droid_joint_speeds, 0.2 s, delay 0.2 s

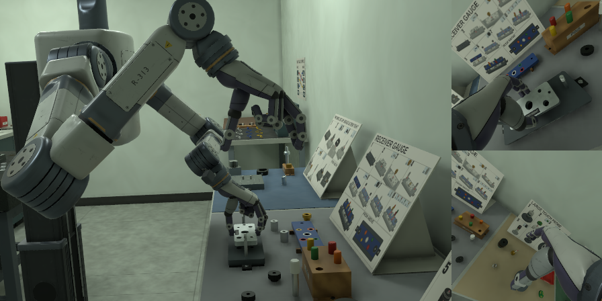R joints 6 60 29 123 65 -99 15, 432 -442 355, 0 0 -100, 100 0 0, 96, tips 15 -12 123, 23 106 124, 6 106 125, -10 40 66, -21 39 59. L joints 46 23 -93 115 8 -91 93, 402 6 53, 0 0 -100, -100 -1 0, 52, tips 15 -12 125, 24 -80 125, 6 -80 125, -10 -43 56, -22 -42 51. Torso joints 840. Base. Camera 394 -1227 475, -3 99 -16, 100 2 -5

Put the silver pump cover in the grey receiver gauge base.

[-0.01, -0.01, 0.01, -0.01, 0.00, 0.00, -0.01, 0.00, 0.000, 0.000, 0.000, 0.000, 0.000, 0.000, 0.000, 0.000, 0.000, 0.000, 0.000, 0.000, 0.000, 0.000, 0.000, -0.02, -0.01, -0.01, -0.03, -0.02, 0.02, 0.00, 0.61, 0.000, 0.000, 0.000, 0.000, 0.000, 0.000, 0.000, 0.000, 0.000, 0.000, 0.000, 0.000, 0.000, 0.000, 0.000, 0.000, 0.000, 0.000, 0.00]
